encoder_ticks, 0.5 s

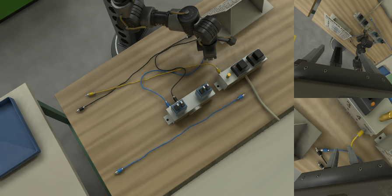R joints 6 0 -13 104 27 -100 -44, 465 -202 68, 16 9 -98, 52 -86 0, 28. L joints 147 -3 -122 93 -49 55 -169, 457 1 571, 0 0 -100, 0 -100 0, 110. Torso joints 941. Base. Camera 535 -691 1111, -19 18 -96, 87 48 -8
2113,2052,1898,3228,2357,906,1546,28,3726,2008,659,3106,1490,2679,121,110,941,0,0,2048

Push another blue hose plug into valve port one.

2098,2013,1948,3234,2278,887,1359,28,3726,2009,659,3106,1490,2679,121,110,941,0,0,2048
